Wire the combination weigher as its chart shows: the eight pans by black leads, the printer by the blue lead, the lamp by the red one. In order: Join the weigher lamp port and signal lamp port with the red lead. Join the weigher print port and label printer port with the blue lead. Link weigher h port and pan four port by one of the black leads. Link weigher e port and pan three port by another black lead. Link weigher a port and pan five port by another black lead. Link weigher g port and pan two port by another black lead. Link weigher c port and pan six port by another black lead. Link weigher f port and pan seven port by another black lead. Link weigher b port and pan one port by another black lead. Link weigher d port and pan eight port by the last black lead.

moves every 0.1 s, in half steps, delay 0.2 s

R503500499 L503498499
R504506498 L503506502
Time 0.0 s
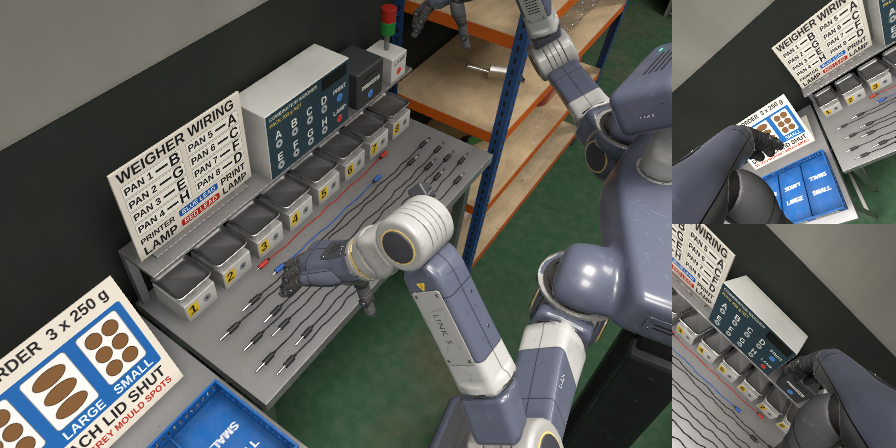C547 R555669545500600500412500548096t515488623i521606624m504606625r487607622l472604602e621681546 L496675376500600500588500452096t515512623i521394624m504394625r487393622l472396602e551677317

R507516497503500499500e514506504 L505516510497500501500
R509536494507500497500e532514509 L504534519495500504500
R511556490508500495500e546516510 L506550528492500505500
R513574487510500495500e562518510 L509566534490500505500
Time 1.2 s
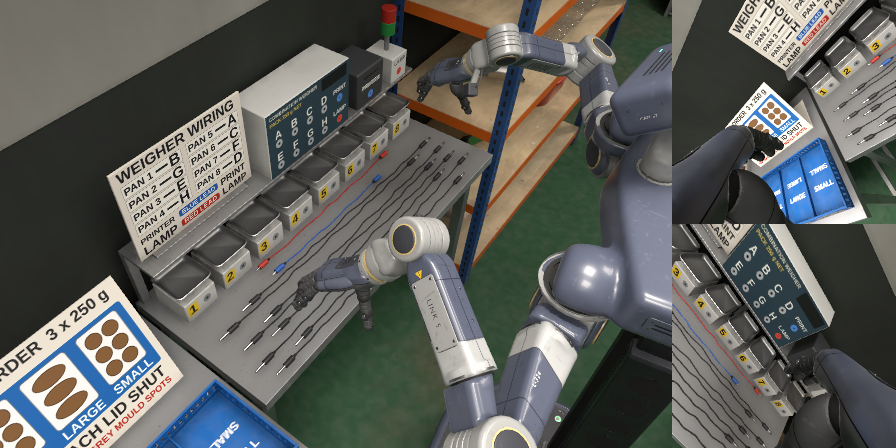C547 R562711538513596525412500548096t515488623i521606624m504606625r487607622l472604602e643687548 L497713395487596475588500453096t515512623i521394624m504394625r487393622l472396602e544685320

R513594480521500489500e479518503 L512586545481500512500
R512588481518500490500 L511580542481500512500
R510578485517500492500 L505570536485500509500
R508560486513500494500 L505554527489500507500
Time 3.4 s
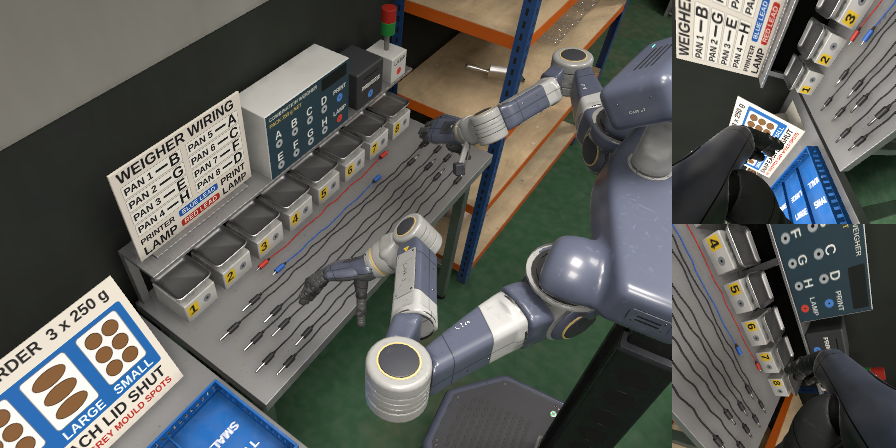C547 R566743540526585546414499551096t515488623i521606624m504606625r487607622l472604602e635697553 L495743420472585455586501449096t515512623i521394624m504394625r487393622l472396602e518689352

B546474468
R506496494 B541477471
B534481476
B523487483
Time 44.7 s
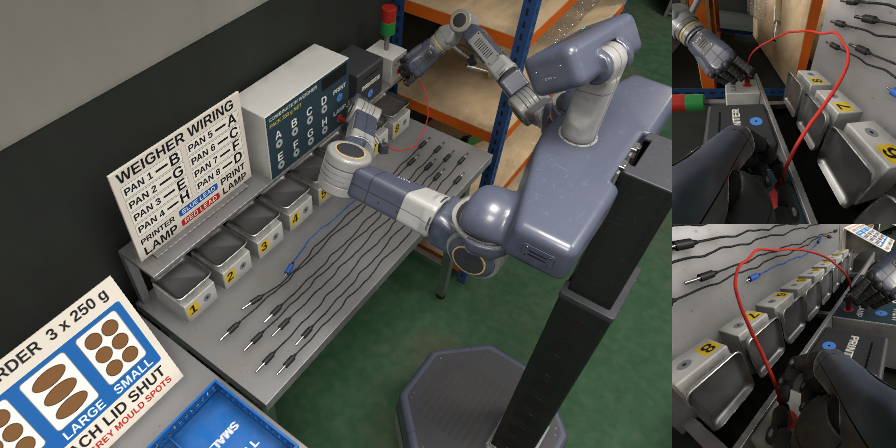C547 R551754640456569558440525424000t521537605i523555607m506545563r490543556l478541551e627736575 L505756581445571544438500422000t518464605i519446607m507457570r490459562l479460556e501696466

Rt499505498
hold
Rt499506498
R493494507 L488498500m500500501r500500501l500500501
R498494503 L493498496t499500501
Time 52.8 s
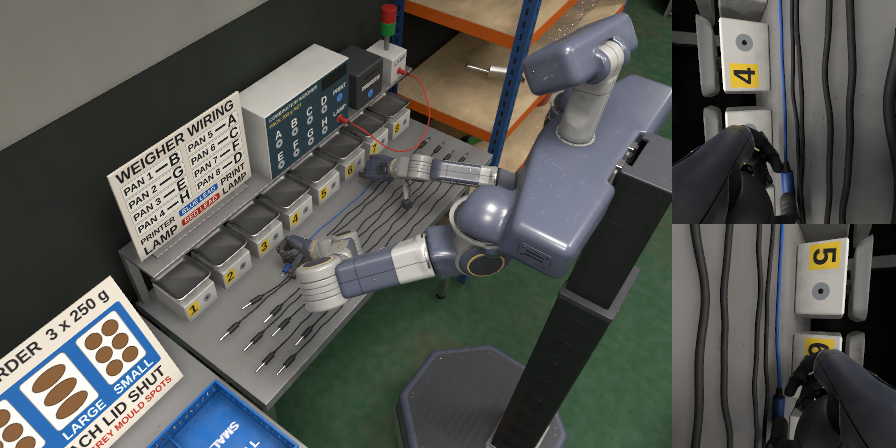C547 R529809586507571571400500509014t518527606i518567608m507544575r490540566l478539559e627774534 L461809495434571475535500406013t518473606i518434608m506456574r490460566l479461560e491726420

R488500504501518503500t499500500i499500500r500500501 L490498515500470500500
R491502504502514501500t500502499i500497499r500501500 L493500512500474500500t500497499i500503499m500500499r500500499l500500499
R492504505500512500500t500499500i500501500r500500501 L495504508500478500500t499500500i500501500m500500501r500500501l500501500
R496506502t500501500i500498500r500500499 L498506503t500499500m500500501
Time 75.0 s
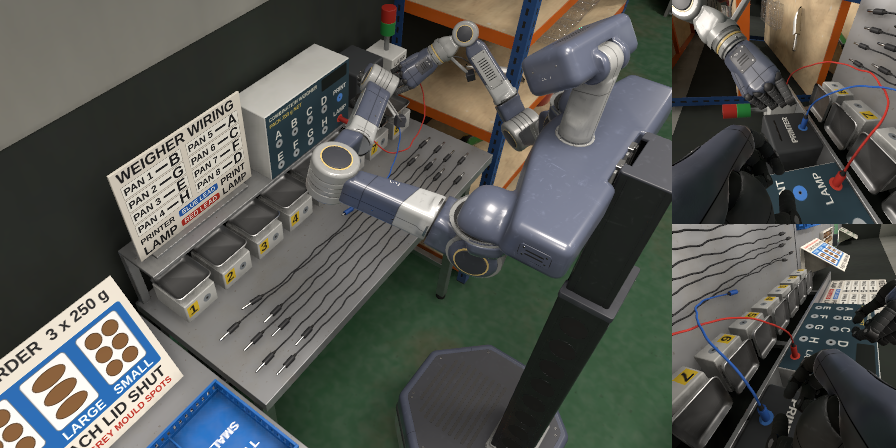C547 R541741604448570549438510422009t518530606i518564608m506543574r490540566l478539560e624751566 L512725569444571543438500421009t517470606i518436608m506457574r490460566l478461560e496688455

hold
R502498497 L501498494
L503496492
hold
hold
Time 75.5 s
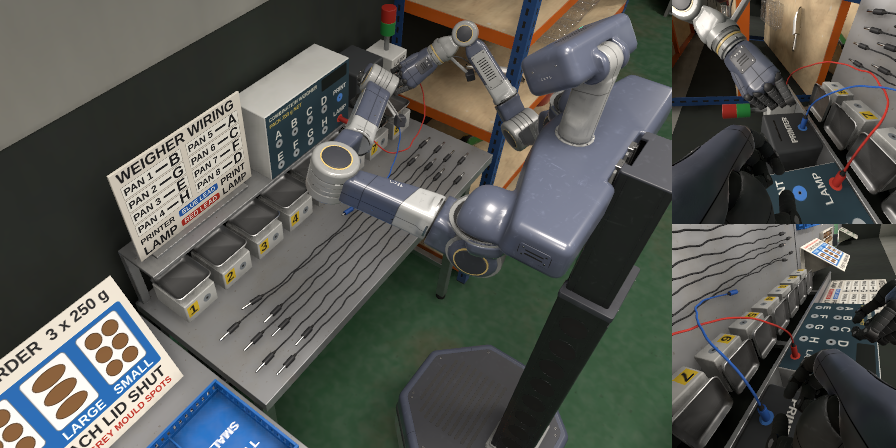C547 R541741604448570549438510422009t518530606i518564608m506543574r490540566l479539560e624751566 L512725569444571543438500421009t517470606i518436608m506457574r490460566l478461560e496688454

hold
L511500490500498500500e502492501
L522500481500492500500t500502500i500499500e503484499
L539498468500486500500e506478499
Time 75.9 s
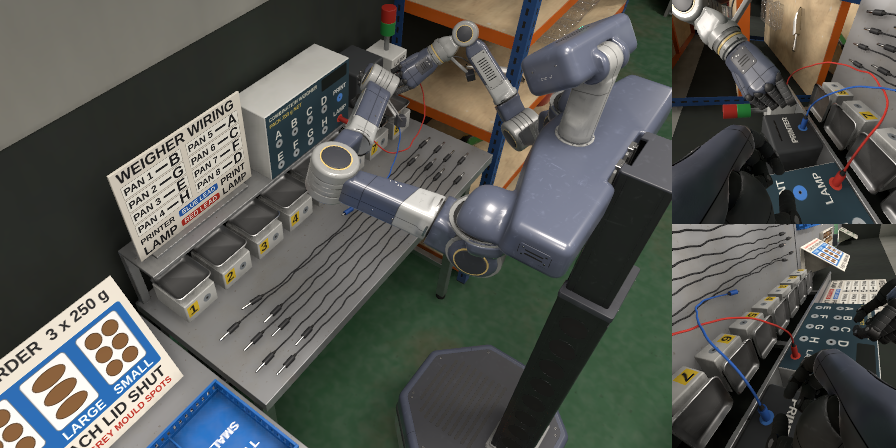C547 R541741604449570549438510422009t518530606i518564608m506543574r490540566l479539560e625751566 L512725568444571543439500421009t517470606i518436608m506457574r490460566l478461560e496687454

L554498459500482500500t500502500i500498500e510476504
L561510451500476500500e513478513
L557524446500472500500t500501500i500498500e513486520
L543542447500468500500t500501500e514502530
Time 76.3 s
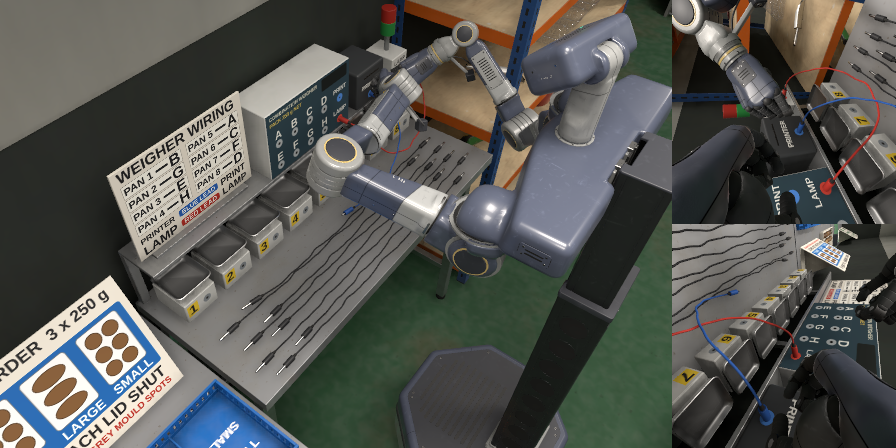C547 R541741604449570549438510422009t518530606i518564608m506543574r490540566l479539560e625751566 L522725561440571537448500415011t517472606i518434608m506457574r490460566l478461560e497683454

L525560452500466500500e512514534
L507576459500466500500e513530539
L495586464500464500500e511544540
L492590464500464500500e512546538
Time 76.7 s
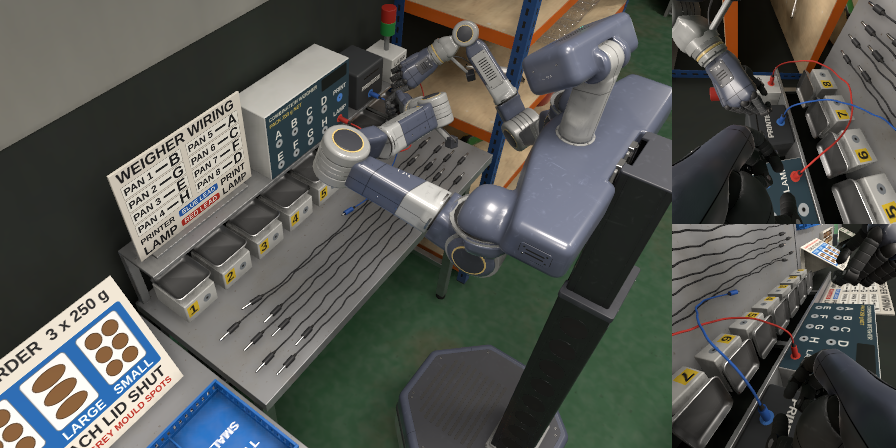C547 R541741604449570549438510422009t518530606i518564608m506543574r490540566l479539560e625750566 L529736550433571521470500405013t518473606i518433608m506457574r490460566l478461560e500682460

L495592464500466500500e514550537
L495592464500464500500e515558536
Re503496502 L493592465500464500500e520564536
L492592467500466500500e520566532
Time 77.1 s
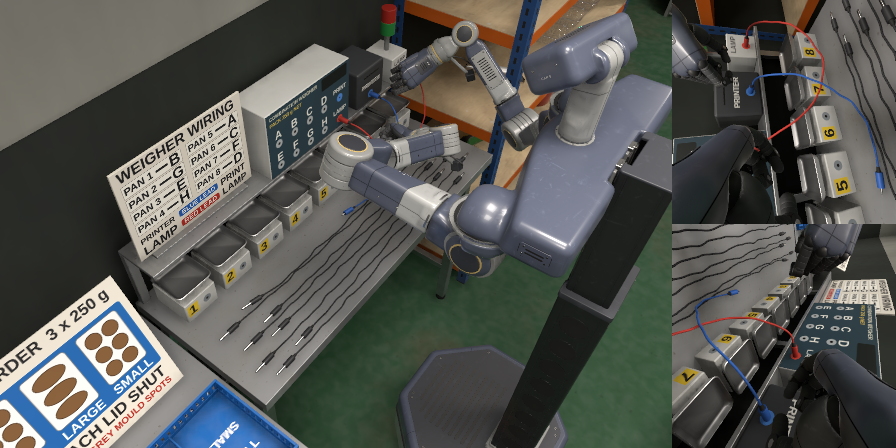C547 R541741604449570549438510422009t518530606i518564608m506543574r490540566l479539560e624750566 L527757542430571503497500400013t518473606i518433608m506457574r490460566l478461560e503692468

L491590469500466500500e522566525
L484582476498470499500e520560517
L480572487500474500500e519548514
L471562501500480500500e515540510
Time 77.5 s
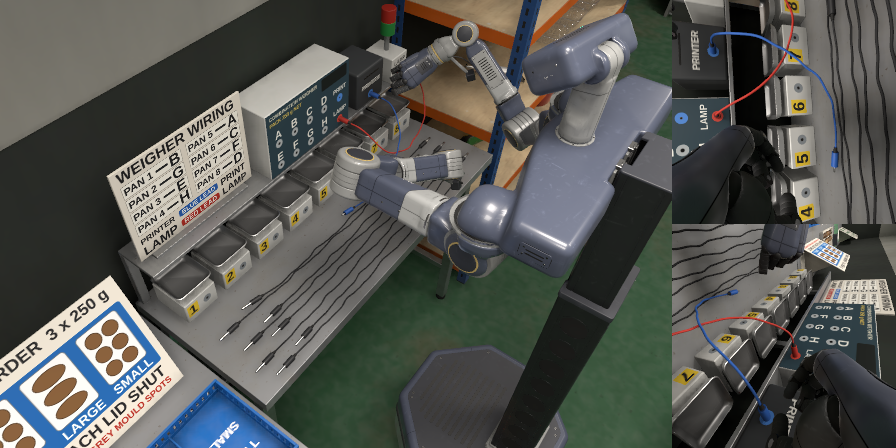C547 R541741604448570549438509422009t518530606i518564608m506543574r490540566l479539560e625750566 L525777535432571484523500403013t518473606i518433608m506457574r490460566l478461560e507707475

L464552513500486500500
L460542522500490500500
L459538528500492500500
L458534533500494500500
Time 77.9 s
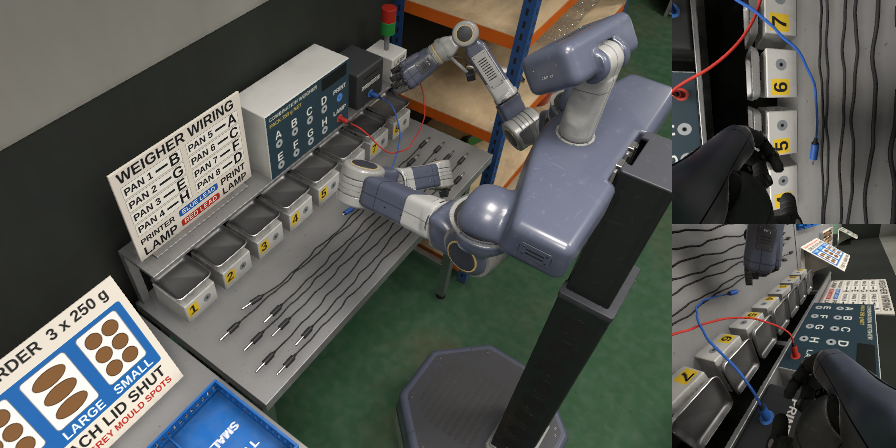C547 R541741604448570549438510422009t518530606i518564608m506543574r490540566l479539560e625750566 L518790536434571474537500407013t518473606i518433608m506457574r490460566l478461560e510716477

L458534533502494501500
L464530527503494499500e517518511
L470524521501496498500e514510508
L479518515
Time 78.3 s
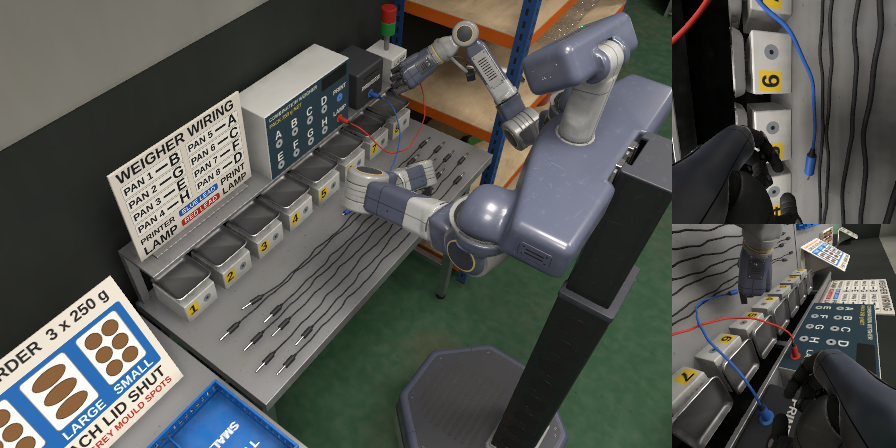C547 R541741604449570549438510422009t518530606i518564608m506543574r490540566l479539560e625750566 L509799543436570470542500409013t518473606i518433608m506457574r490460566l478461560e513722478

L486512508502498501500
L493504503
hold
hold
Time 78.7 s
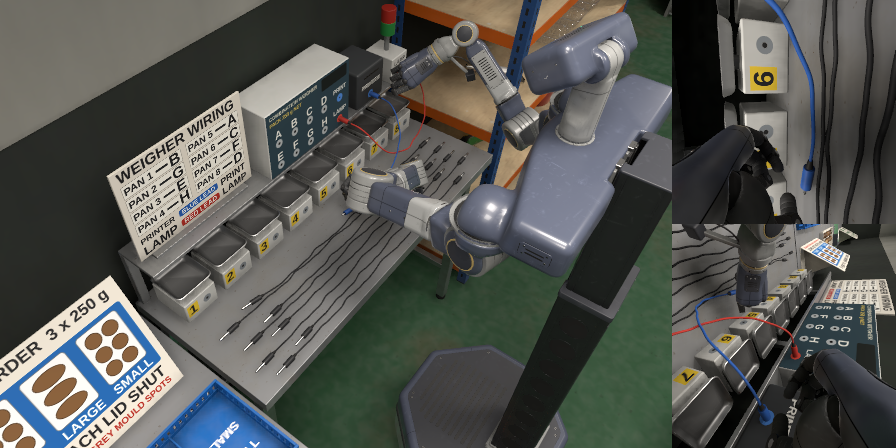C547 R541741604449570549438510422009t518530606i518564608m506543574r490540566l479539560e625750566 L505802546437571469544500410013t518473606i518433608m506457574r490460566l478461560e516724480

hold
L501506498
L501516498
L500524500
L497528501t500499500i500501500
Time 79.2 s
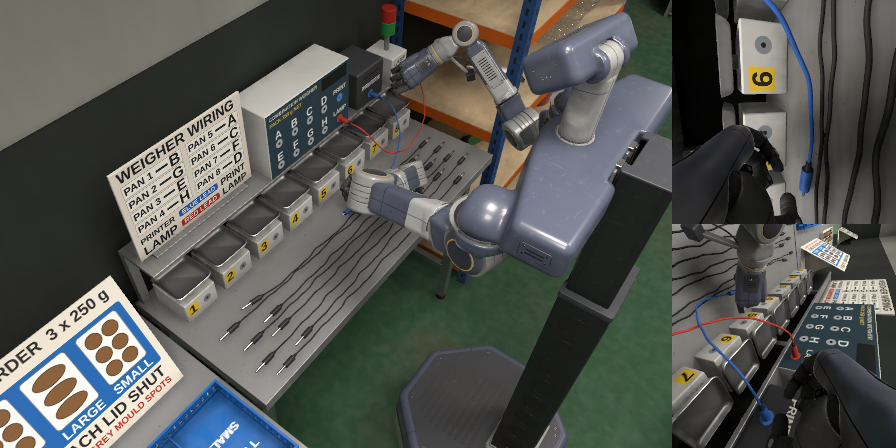C547 R541741604448570549438510422009t518530606i518564608m506543574r490540566l479539560e625750566 L505804547437571469544500410013t518473606i518433608m506457574r490460566l478461560e516724480

L492522505
L487514509
L486508510t500497499i500503499m500500499r500500499l501500499
L489508507t500495498i500505498m500500497r500500497l501500497
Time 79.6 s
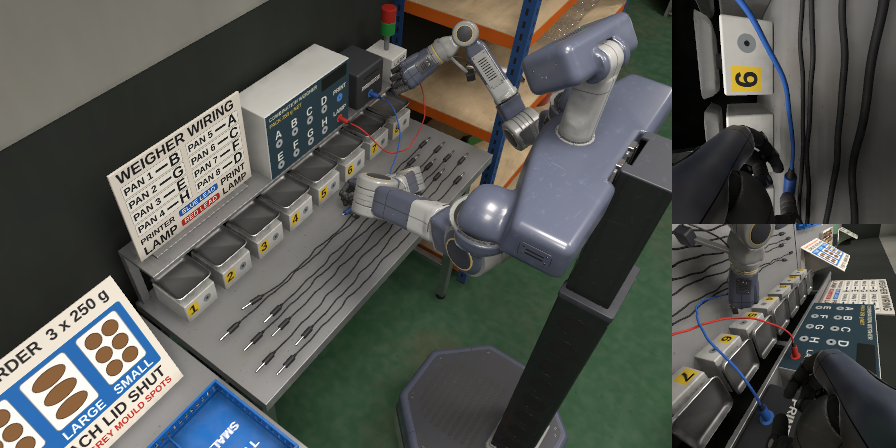C547 R541741604449570549438510422009t518530606i518564608m506543574r490540566l479539560e625750566 L503809548436571469544500410012t518472606i518434608m506457574r490460566l478461560e519728480

L493508503t500492497i501507497
L498506499t500501501i500499501m500500501r500500501l500500501
Lt500504502l500500502
L500504496t500506503i499495503
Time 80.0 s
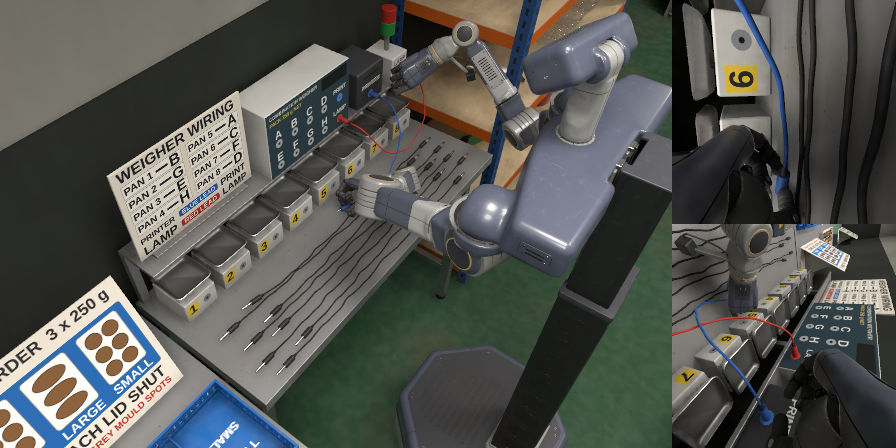C547 R541741604448570549438510422009t518530606i518564608m506543574r490540566l479539560e625750566 L501811550436571469544500410004t517467604i518439606m506457571r490460563l479461557e520730481

Lt501500502i500501502
Lt501497501i500503502
hold
Lt501496500i500504501
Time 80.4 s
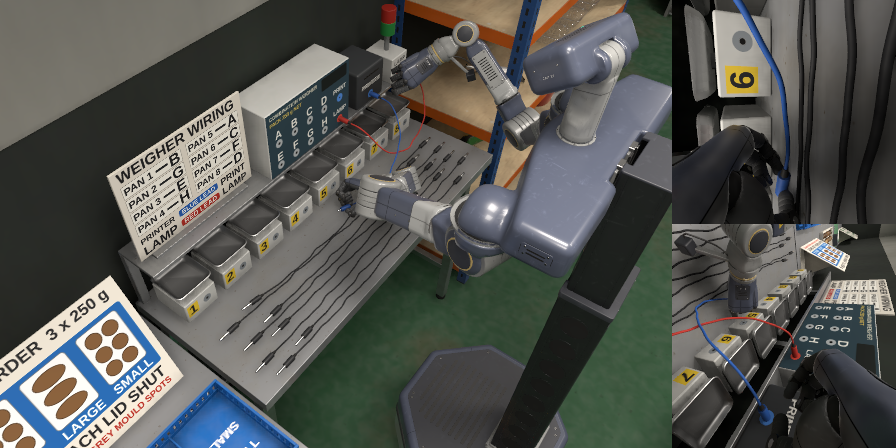C547 R541741604448570549438509422009t518530606i518564608m506543574r490540566l479539560e625750566 L501810550436571469544501410007t516469606i518438607m506457574r490460566l479461559e520730481

Lt501496500i501505500
L501500494t501498500
L503490492498500499500t501497498i501504498r500500499
L504476493t502491494i502509494m500500497r500500497l500500497e490482501
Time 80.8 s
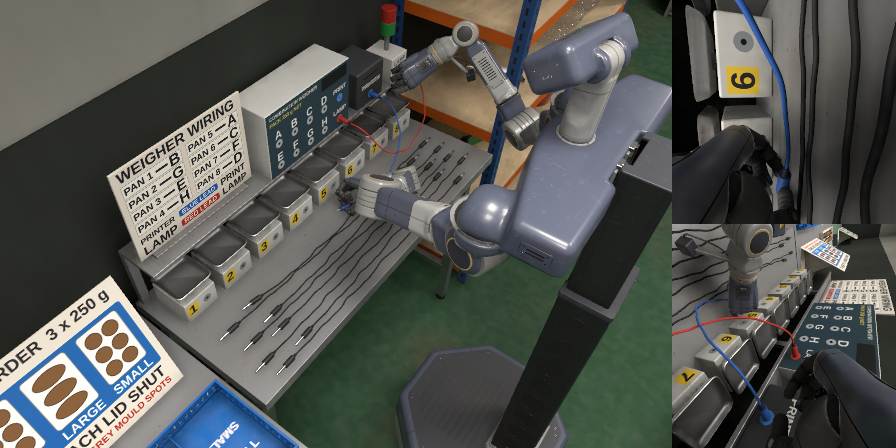C547 R541741604448570549438510422009t518530606i518564608m506543574r490540566l479539560e625750566 L501810550436571469544501410003t517466607i518440608m506457574r490460566l479461559e520730481

L508464495t502488493i502511493e489474503
L508468495t501492496i501506497m500500497r500500497l501500497
L505478496t500495497i500504498m500500497r500500497l501499498
L502488497m500500497l501499498
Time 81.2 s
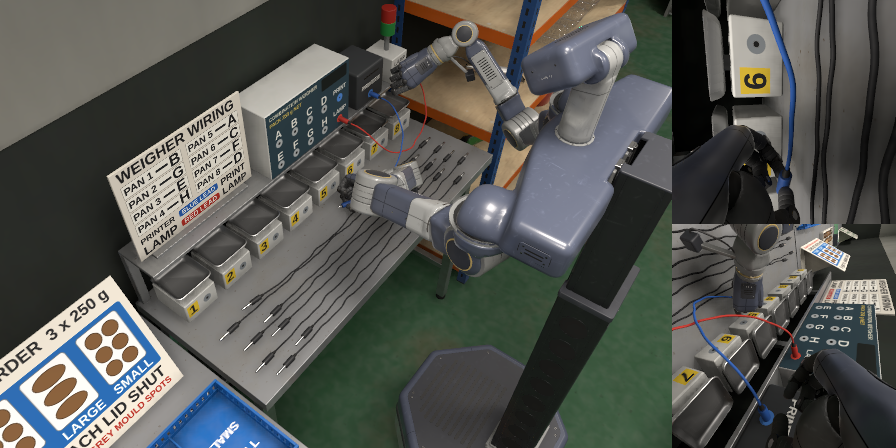C547 R541741604449570549438510422009t518530606i518564608m506543574r490540566l479539560e625750566 L502805549437571469544500410002t518466606i519442607m506457571r490460563l479461557e518726481

L502496497m500500497r500500497l500500498
Lt501493497i501507498m500500497l500500498
Lm500500497r500499497l500500498
hold
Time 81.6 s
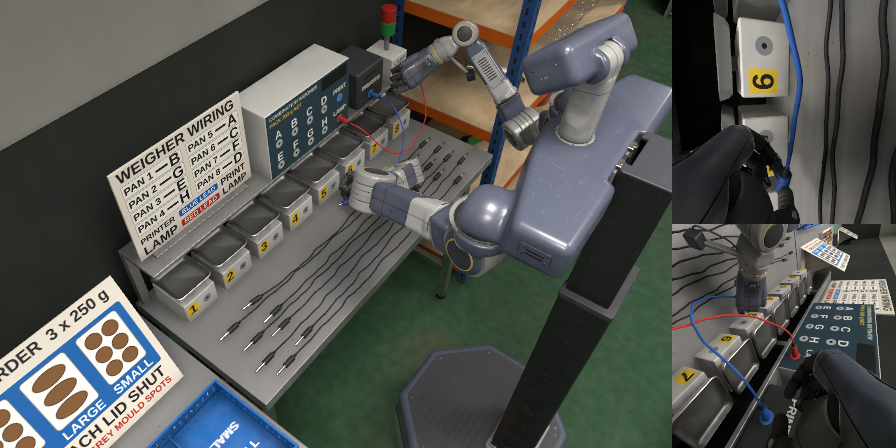C547 R541741604448570549438510422009t518530606i518564608m506543574r490540566l479539560e625750566 L503803549437571469544500410002t517466606i518441607m507457567r490460560l479460554e517725481

Li501506497m500499497r500499498l500499498
hold
L500500500r499499499
hold
hold
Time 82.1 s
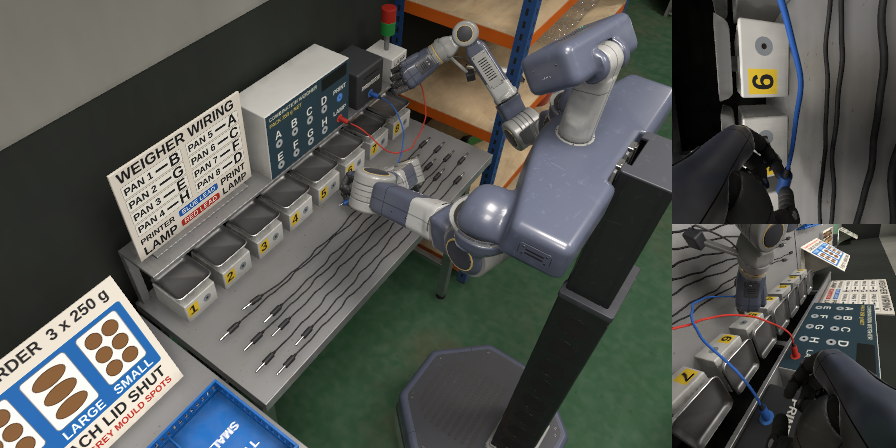C547 R541741604448570549438510422009t518530606i518564608m506543574r490540566l479539560e625750566 L503803549437571469544500410002t518466606i518442608m507456563r491459557l479459552e517725481

Lm500499500r500499499l500499499
hold
L499502497
L497508498
L497518498
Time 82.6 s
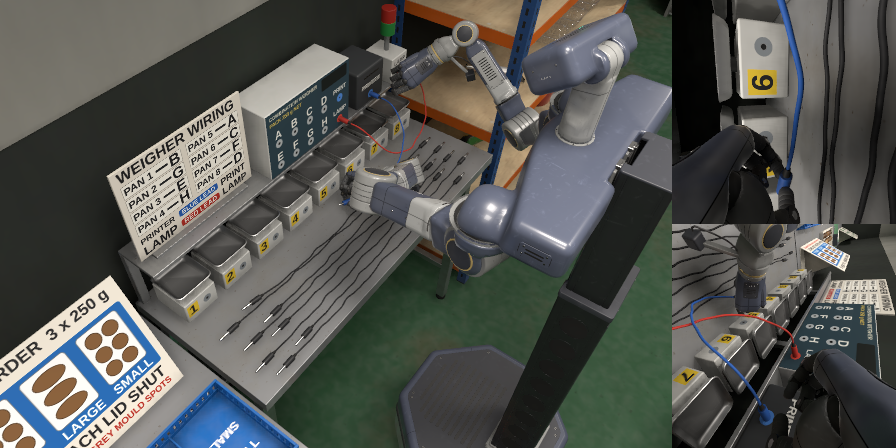C547 R541741604449570549438510422009t518530606i518564608m506543574r490540566l479539560e625750566 L503804549437571469544500410003t518467606i518442608m507455563r490457556l478458551e517725481

L494526499
L494526499
L496520500
L497510498t500496498i501503498
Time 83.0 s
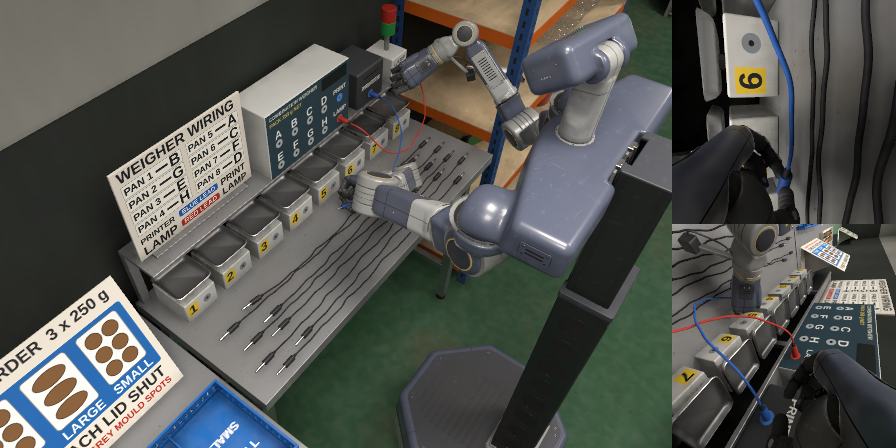C547 R541741604449570549438510422009t518530606i518564608m506543574r490540566l479539560e625750566 L502808550437571469544500410003t518467607i518442608m507455563r490457556l478458550e519728481

L499504497t499500500i500501500
Lt500502500i500499500
Lt500503500i499497500
Lt501504500i500496500
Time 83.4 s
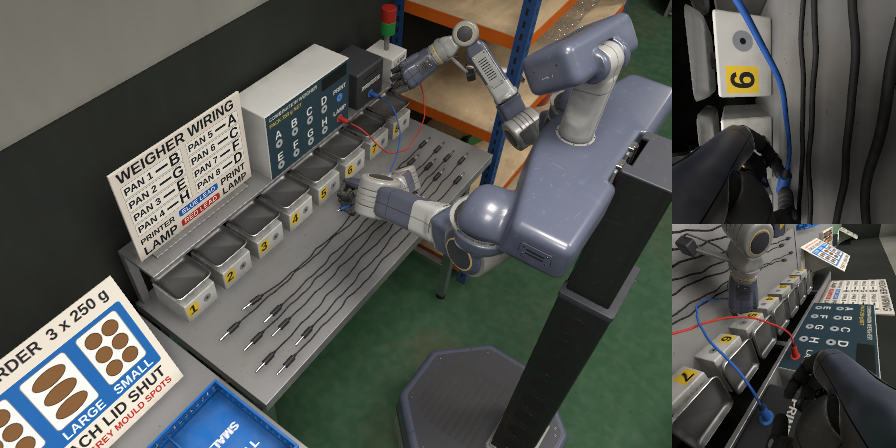C547 R541741604448570549438510422009t518530606i518564608m506543574r490540566l479539560e625750566 L501810550436571469544500410003t517467606i518442608m507455563r490457556l478458550e520729481

Lt501507500i499491500m500501503r500501502l500501501
Lt501507501i499491501m500501506r500503503l501503503
Lt501506501i499492501m500502507r500502506l500502504
Lt500504501i499495501m500501507r500501504l501502506
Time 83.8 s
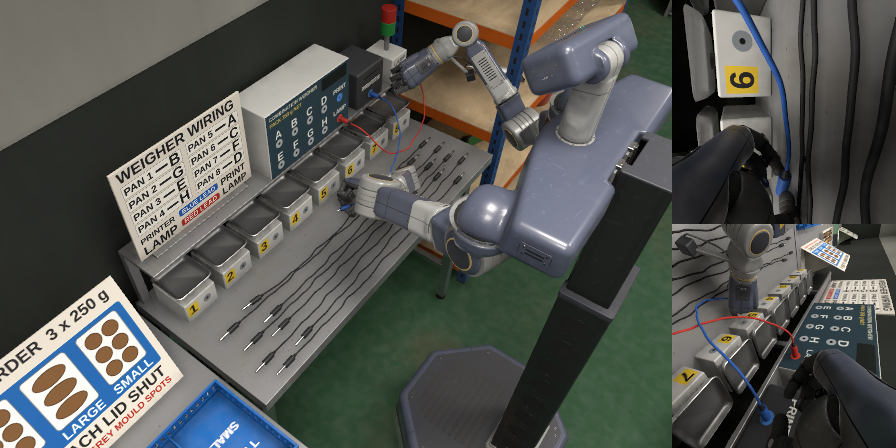C547 R541741604448570549438510422009t518530606i518564608m506543574r490540566l479539560e625750566 L501810550436571469544500410012t517472606i518436607m507455565r490458557l478458551e520730481

Lt500502500i499498500m500500506r500500507l501501506
Lt500496499i500505499m500500503r500500504
Lt501489497i502511496m500500498r500499500l500499500
Lt502484495i503515494r500500497l501500497
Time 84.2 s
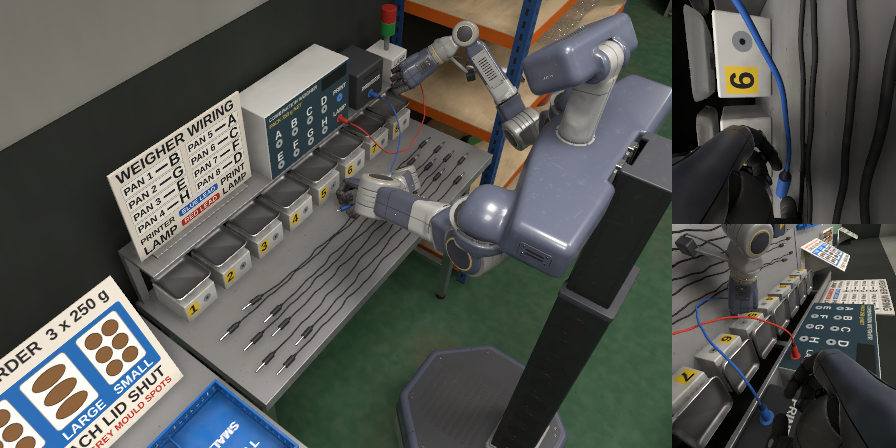C547 R541741604448570549438510422009t518530606i518564608m506543574r490540566l479539560e625750566 L501810550436571469544500410018t517476606i517430608m507457573r490460564l479461558e520730481

Li502511495m500500497r500500497l501500497
L499494497t500507503i498492504m500500502r500500502l500500502
L499486497t500509503i498491504m500500504l500500502
L499478497t500510503i498490504m500500502
